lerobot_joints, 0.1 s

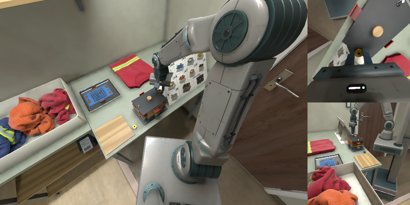R joints -1 18 26 121 -11 43 -143, 430 165 153, 0 0 -100, 5 100 0, 25. Torso joints 505. Base. Head 6 57. Camera -7 157 703, 54 5 -84, 10 -100 0
{"j1.pos": -1.2, "j2.pos": 17.7, "j3.pos": 26.2, "j4.pos": 121.5, "j5.pos": -11.2, "j6.pos": 43.2, "j7.pos": -142.5, "grip.pos": 23, "t1.pos": 504.9, "forward.pos": 0.0, "left.pos": 0.0, "turn_left.pos": 0.0, "pan.pos": 5.7, "tilt.pos": 57.3}

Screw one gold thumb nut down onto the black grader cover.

{"j1.pos": -1.4, "j2.pos": 18.2, "j3.pos": 26.0, "j4.pos": 121.4, "j5.pos": -11.6, "j6.pos": 42.8, "j7.pos": -142.3, "grip.pos": 1, "t1.pos": 504.9, "forward.pos": 0.0, "left.pos": 0.0, "turn_left.pos": 0.0, "pan.pos": 5.6, "tilt.pos": 57.3}
